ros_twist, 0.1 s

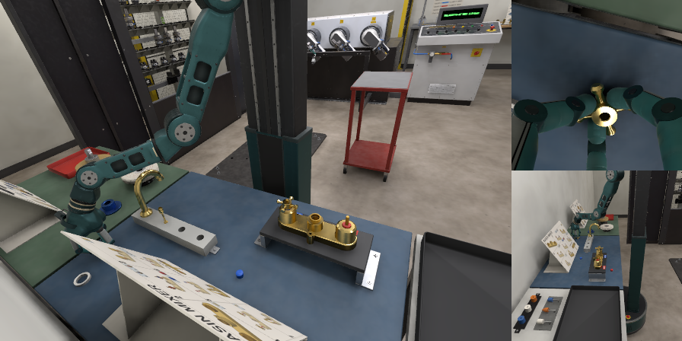R 514 -213 16, 0 0 -100, -99 16 0, 17, tips 0 -10 150, 17 10 153, -17 10 153. Base. Camera 584 503 568, -62 -56 -54, -62 78 -10

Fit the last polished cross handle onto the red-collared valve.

twist: {linear: {x: 0.000, y: -0.001, z: 0.012}, angular: {x: 0.00, y: 0.00, z: 0.00}}
gripper: {position: 0.002}
thumb: {thumb_x: 0.000, thumb_y: 0.000, thumb_z: 0.000}
index: {index_x: 0.000, index_y: 0.000, index_z: 0.000}
middle: {middle_x: 0.000, middle_y: 0.000, middle_z: 0.000}
cmd_vel: {linear: {x: 0.000, y: 0.000}, angular: {z: 0.00}}
